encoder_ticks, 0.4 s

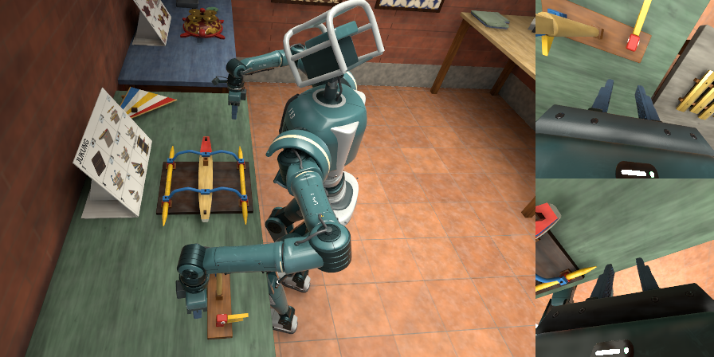R joints 80 54 -82 111 -96 92 -142, 429 -231 139, 0 -1 -100, 31 -95 1, 40. L joints 71 124 -87 108 -84 74 -165, 173 598 138, 0 0 -100, -53 85 0, 39. Torso joints 397. Base. Camera -71 985 1062, 18 -69 -70, -94 -34 9
2957,2662,1112,3307,959,3096,436,40,2851,3462,1058,3282,1094,2890,176,39,397,0,0,2048

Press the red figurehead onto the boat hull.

2959,2661,1113,3306,960,3098,437,40,2855,3556,934,3382,1045,2785,115,39,396,0,0,2048
